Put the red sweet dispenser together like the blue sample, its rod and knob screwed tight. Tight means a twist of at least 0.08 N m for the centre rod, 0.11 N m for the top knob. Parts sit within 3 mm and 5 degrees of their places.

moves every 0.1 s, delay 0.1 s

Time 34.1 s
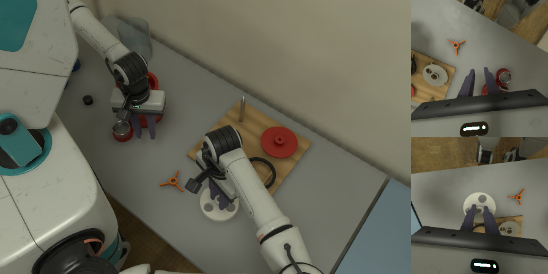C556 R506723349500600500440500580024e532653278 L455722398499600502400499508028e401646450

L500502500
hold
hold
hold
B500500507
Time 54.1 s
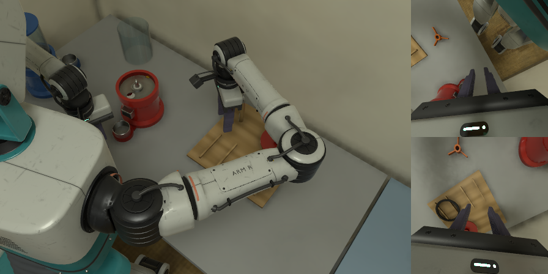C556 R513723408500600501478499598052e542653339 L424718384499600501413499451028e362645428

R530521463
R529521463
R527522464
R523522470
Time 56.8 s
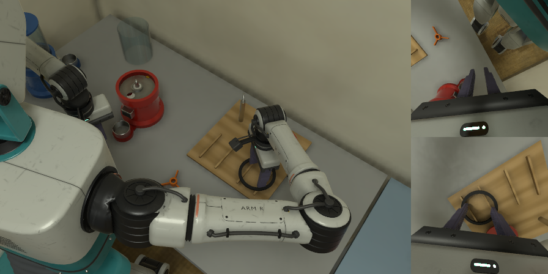C556 R535746381500600500478500597070e547657310 L424718384499600501413499450028e362645428

hold
hold
R500495500 L500500501
R498488501500501500500 L500500501500501500500
R492477506
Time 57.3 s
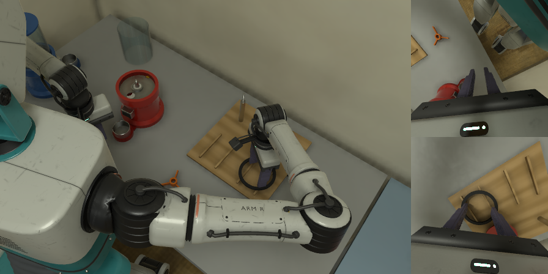C556 R535745381500600500478500598071e547656309 L425718385499600501413499450028e362645428

R485470511e501492510 L501500500
R476467518 L506500498500498500500
R468467524 L513501496500495500500
R464470526 L522505493500486500500
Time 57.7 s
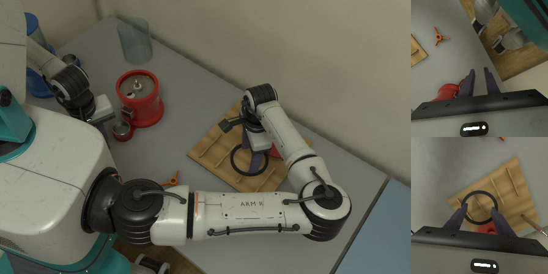C556 R526732387500600500479500598071e547654314 L426718384499600501414499449028e363646428

R462473525 L530509491500475500500
R461476526 L537513490500468500500
R460479527 L540517489500464499500
R459482528 L540520489500462499500
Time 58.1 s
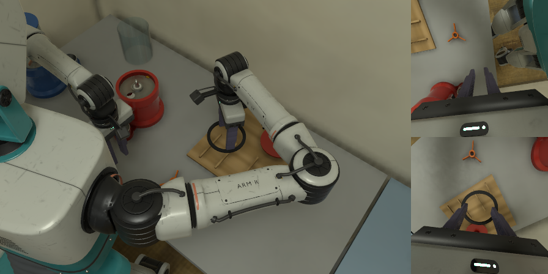C556 R509720399500600500478500598071e545652330 L441723380498600500441499420028e377648425

R458483529 L539521489500461499500
R458484528 L538522490501462499500
R459485528 L536524490501463499500
R459487529 L531525491500469499500
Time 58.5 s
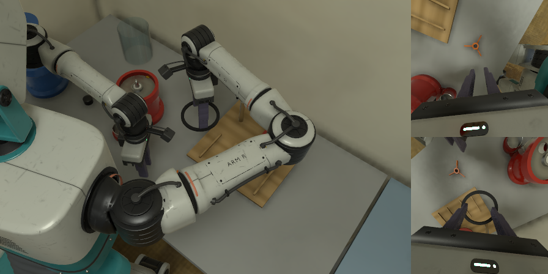C556 R491713411500600500479500598071e537650349 L458732376498600499495499400028e393654418

R458488530 L524524493500477499500
R456488531e466490537 L515520497500487499500
R455489530 L507513499
R455492530 L502507500
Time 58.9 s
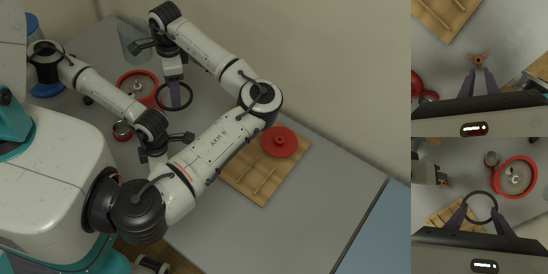C556 R472707425500600499479501598071e523647367 L467742374498600498524499403028e402661412

R457495529
R459499528
R461503527
R468508523
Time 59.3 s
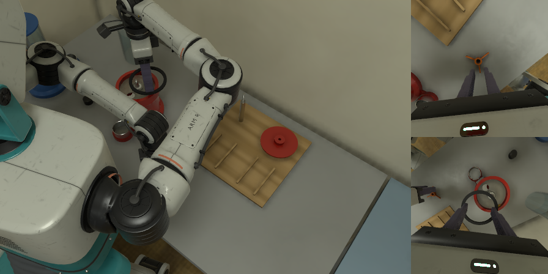C556 R453706437500600499479501598071e504645380 L467743374499600499524499403028e402662411

R477513517
R488520509 L501500500
R496523503
R500519501
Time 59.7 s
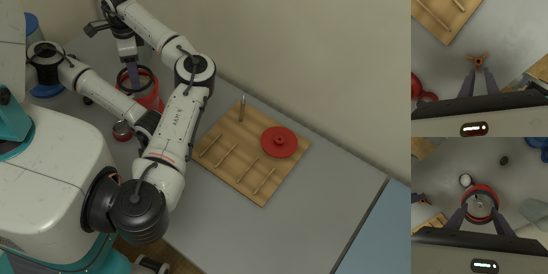C556 R444712443500600499479501598071e492647385 L467743374499600499524499403028e402662411

R500513500
R500507500
R500502500
hold
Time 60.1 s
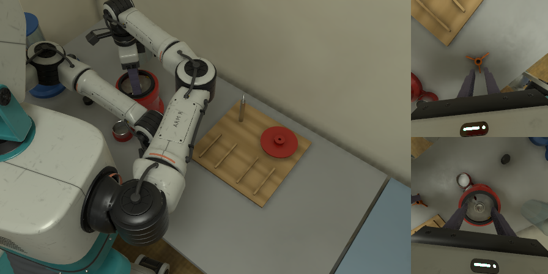C556 R444717443500600500478500598071e492650385 L467743374499600499524499403028e402662411

hold
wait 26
R501501501 L500502500
R501502501 L500505499
R501503500 L500506499
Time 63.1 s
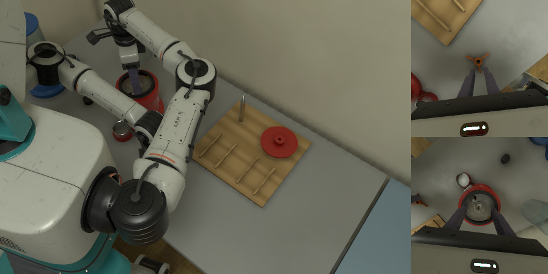C556 R444717443500600500479500598071e492650385 L467743374499600499524499403028e402662411

R500504499 L500505500501499500500
R500504500 L499505500
R500504500 L499505500
R500504500 L500504500
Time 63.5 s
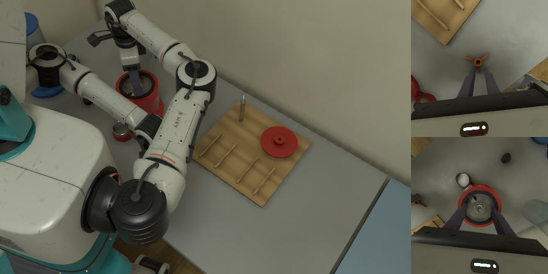C556 R445719443500600500478500598071e492651385 L467746374499600499525500403028e403663411

R500505501 L500504500
R501505501 L500505500
R500505500 L500505500
R500505500 L500503500
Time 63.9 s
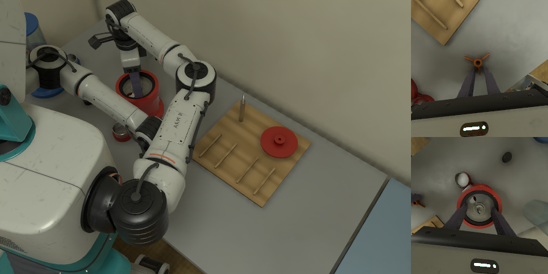C556 R445721443500600500478500598071e492652385 L467748374499600499525500403028e403664410

R500505500
hold
hold
R500500500
hold
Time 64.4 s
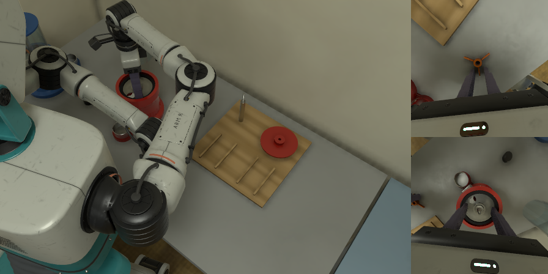C556 R445722443500600500478500598071e492652385 L467748374499600499525500403028e403665410

hold
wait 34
R500501500500500500490 L500500500500500500472
R500501500500500500490
R500501500500500500490
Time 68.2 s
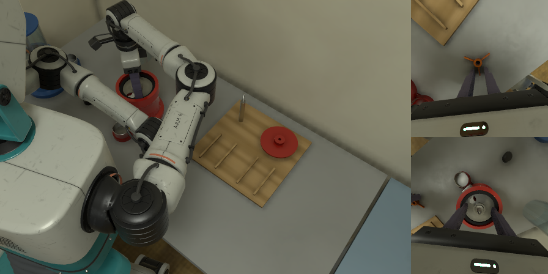C556 R445722443500600500478500598071e492652385 L467748374499600499525500403028e403665410

hold
R500501500500500500482
hold
hold
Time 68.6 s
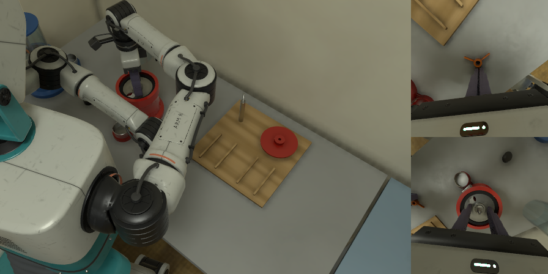C556 R445722443500600500478500598046e492652385 L467748374499600499525500403003e403665410

hold
R500499500
R500494500
R501488499
R504482499
R510478499500499500500
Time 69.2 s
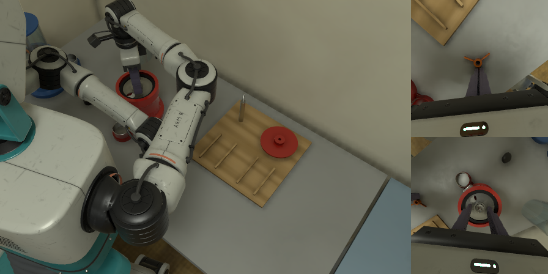C556 R445718443500600500478500598046e492651385 L467748374499600499525500403003e403665410

R521477498500497500500
R533479497500496500500
R543483495499495500500
R547486494499494500500 L500498500
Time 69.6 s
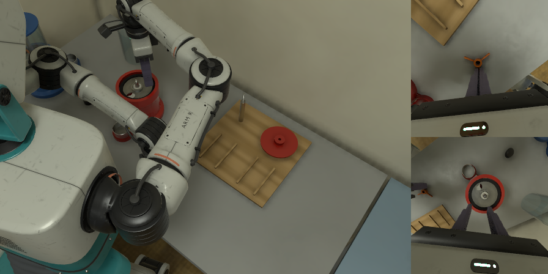C556 R456709442500600500474500597046e499646382 L467748374499600499525500403003e403665410

R549490493500494500500 L500493500
R549493492500494500500 L499485501
R549495492500494500500 L498475503
R549496493499495500500 L497466507500499500500
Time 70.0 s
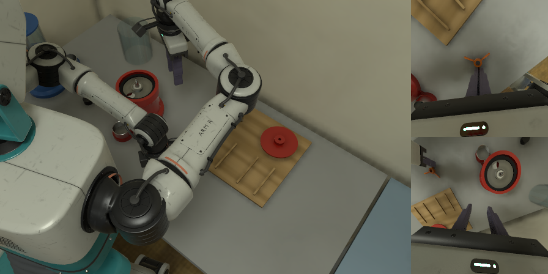C556 R478705439500600501465499594046e513645375 L467743374499600499525500403003e402663411

R550498494499495499500 L494461516500497501500
R550501493500494499500 L490460525500496501500
R550503493500494500500 L486463531499495500500
R550505493500494500500 L484467535500494500500
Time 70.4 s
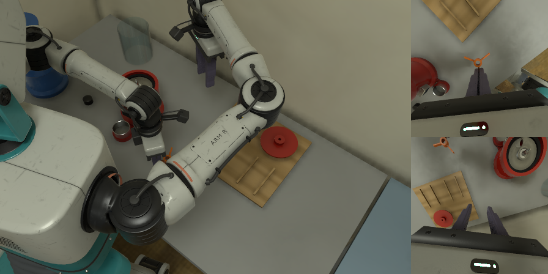C556 R500704436500600500457500590046e524645366 L464726383499600499529500404003e397654416

R548508493500495499500 L483470538500495501500
R544511492500496499500 L483472540500495501500
R536513494500497500500 L482475541500495501500
R527513496500498500500 L481477542500495501500
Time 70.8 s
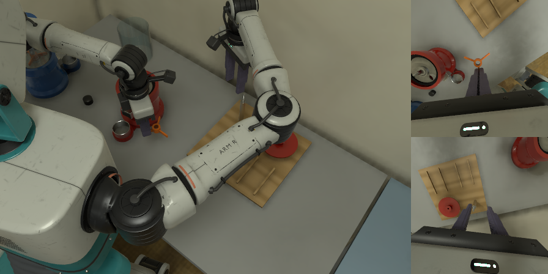C556 R520708432500600500450499587046e531646359 L456713400499600499537499407003e385647422

R515512498 L481480543500494500500
R505510499 L481483544500494500500
R501505499 L480486544500495500500
L481490544501495500500
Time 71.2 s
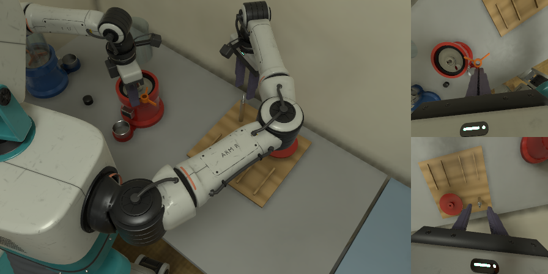C556 R526713432500600500449499586046e532649357 L448705419499600498545499411003e373643426

L482496542501496501500
L484503538501497501500
L489510528501498500500
L493514518
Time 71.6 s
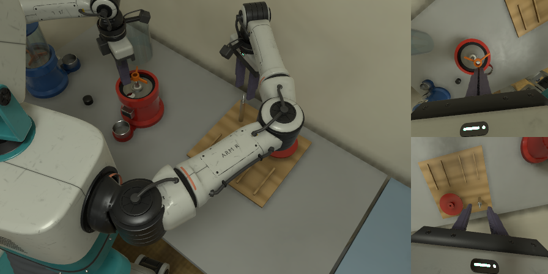C556 R526713431500600500449499586046e533649356 L440704437499600499550500413003e365642427

R500500500 L497513509500499500500
L499510503
L500505500
hold
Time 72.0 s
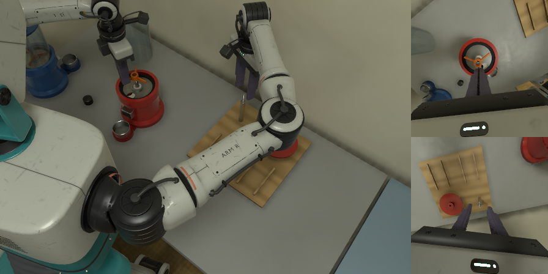C556 R526713431500600501449499586046e533649356 L439709440499600499551499414003e364645428

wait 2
L501500500
L501501500
L501503499
L501505500500500499500
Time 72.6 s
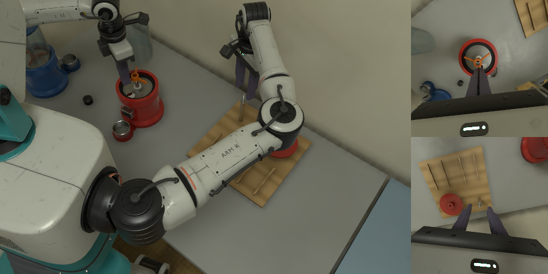C556 R526713431500600500449499586046e533649356 L439709440499600499551499414003e364645428

L500505500
L499505500
L500505500
L500505500
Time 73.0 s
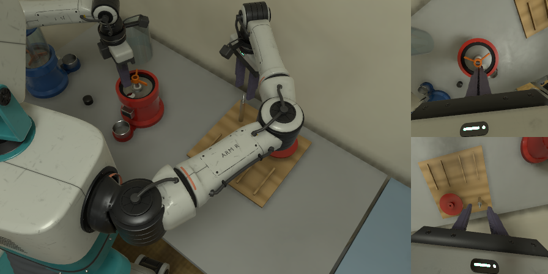C556 R526713431500600500449499586046e533649356 L439712440500600499551499414003e363646428

L500504500
L500504500
L500504500
L500505500
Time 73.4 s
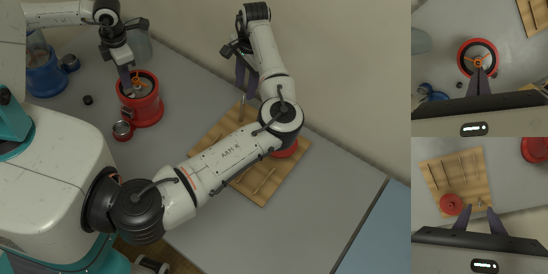C556 R526713431500600500449499586046e533649356 L439714440500600499551499414003e363647428

L500505500
L500505500
L500505500
L500505500
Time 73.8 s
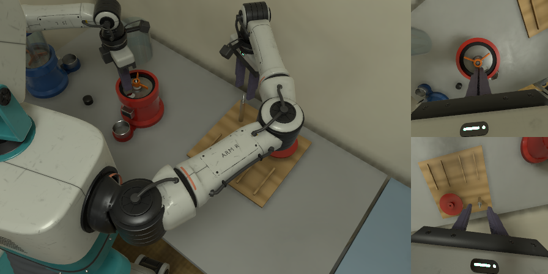C556 R526713431500600500449499586046e533649356 L439716440500600499551499414003e363648428

L500505500
L500505500
L501503500
L500500500
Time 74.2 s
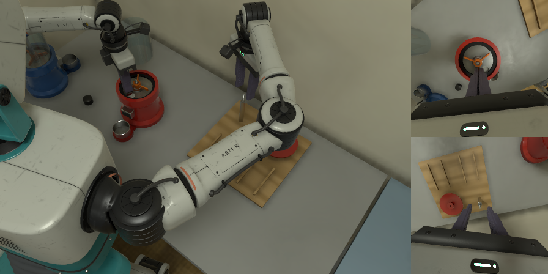C556 R526713431500600501449499586046e533649356 L439717440500600499551499414003e363649428

hold
hold
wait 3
R500505500
R500512500
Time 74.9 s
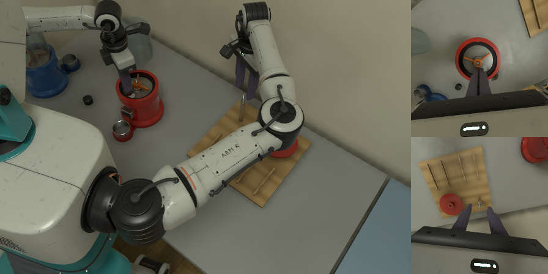C556 R526713431500600500449499586046e533649356 L439717440500600499551499414003e363649428

R500522500
R499528501
R499529501
R500527500
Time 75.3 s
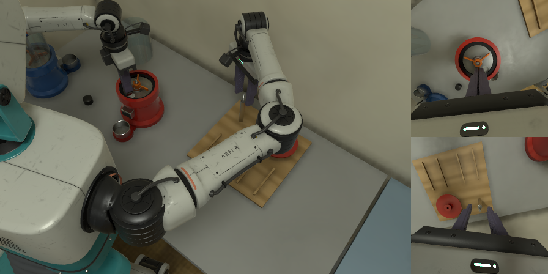C556 R526721432500600500449500586046e532652356 L439717440500600499551499414003e363649428

R500522500
R500517500
R500511500
R501506500
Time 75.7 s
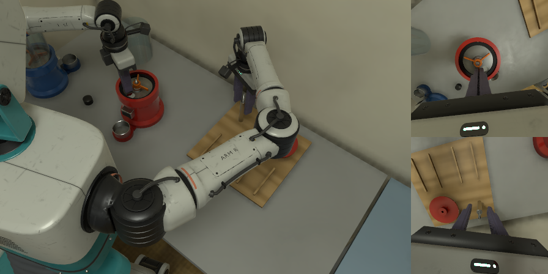C556 R526731432500600500449500586046e532657357 L439717440500600499551499414003e363649428

R501503501
R500501500
hold
hold
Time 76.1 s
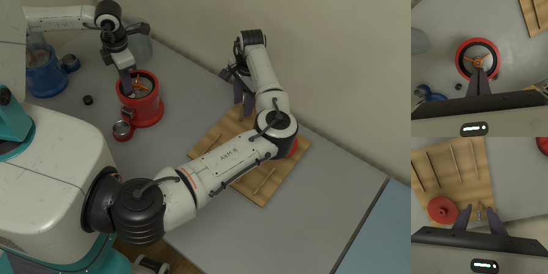C556 R526733432500600500449500586046e532658357 L439717440500600499551499414003e363649428

R500500500500500500460 L500500500500500500519
R500500501500500500460
R500500500500500500460
hold
R500500500500500500462
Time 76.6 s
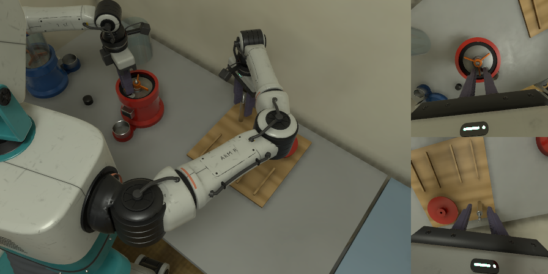C556 R526733432500600500449500586038e532658357 L439717440500600499551499414022e363649428

hold
R500499500
R500494500 L500494500
R500486500 L499488501
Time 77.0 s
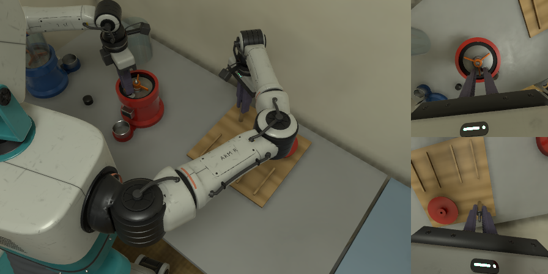C556 R526733432500600500449500586015e532658357 L439717440500600499551499414022e363649428

R497475501500499500500 L496482502
R492466501500496500500 L490480505
R482462502500488500500 L479482512
R472461503500481500500 L468486518
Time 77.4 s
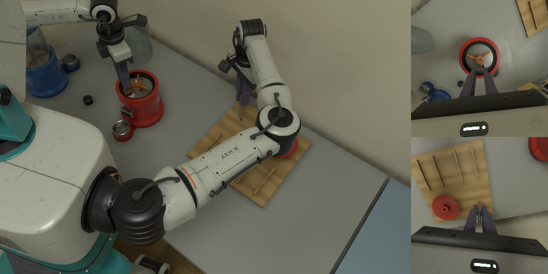C556 R524723432500600501447499585015e532653357 L437710441500600499551499414022e361646428

R462464505499476500500 L460490523
R456468507499473500500 L456493525
R452473507500472500500 L455497526500500501500
R450477507500473500500 L455499526
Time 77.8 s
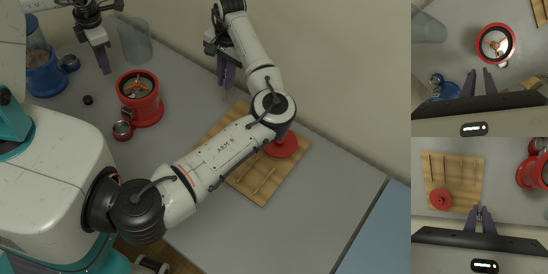C556 R509707434500600500421500561015e528647362 L420705451500600499551499414022e347644427

R450480507500473500500 L454499526
R450482508500472500500 L455500527
R450484508500472501500 L461500523
R451486508500473501500 L470501518
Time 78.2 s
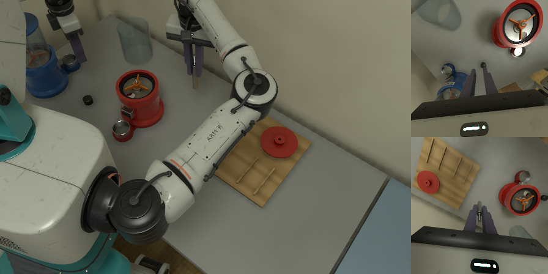C556 R486698437500600500403500523015e519642370 L400705462500600499551499414022e334645425

R449488507500473500500 L480501512
R447490507500473500500 L488500507
R448493507500475500500 L494500504
R452497507501479500500
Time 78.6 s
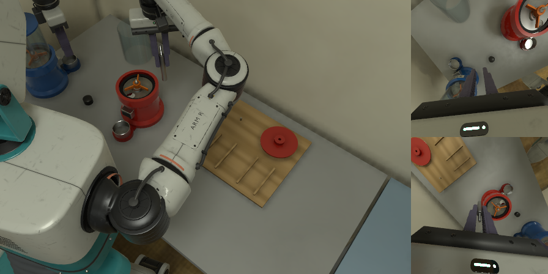C556 R464692440500600500402500481015e505639379 L391705468499600498551499414022e329645423

R461502506501486501500
R471507504500493501500
R484510502
R494509501
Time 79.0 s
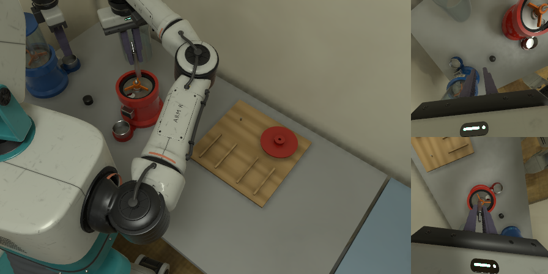C556 R446693443499600500409499459015e491638385 L390705468499600499551499414022e329645423

R499505500501500500500
hold
R500500500
hold
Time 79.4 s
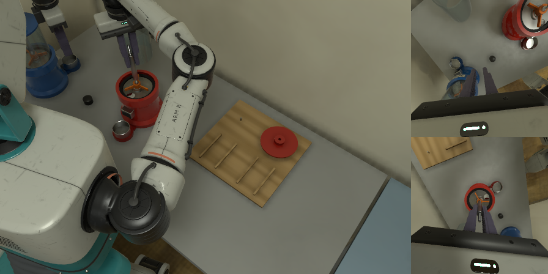C556 R444696443500600500409500459015e491640385 L390705468499600499551499414022e329645423

hold
R499500500
R499501500499500500500
R499503501
R500505501
